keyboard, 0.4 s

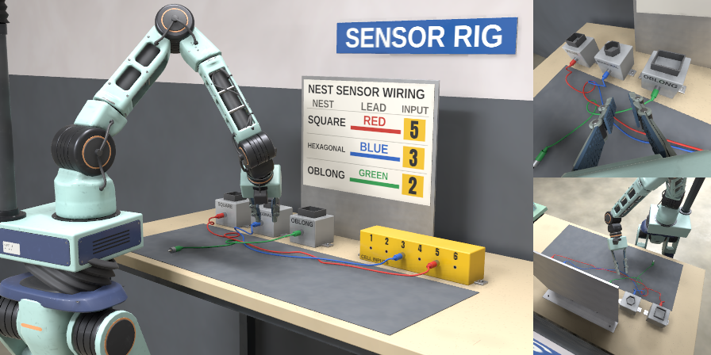R -3 425 1853, 7 70 71, 100 -3 -8, 30. Base. Camera 517, 0 17 98, 100 0 0

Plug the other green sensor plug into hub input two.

> a25 f1 w1 k1 q16
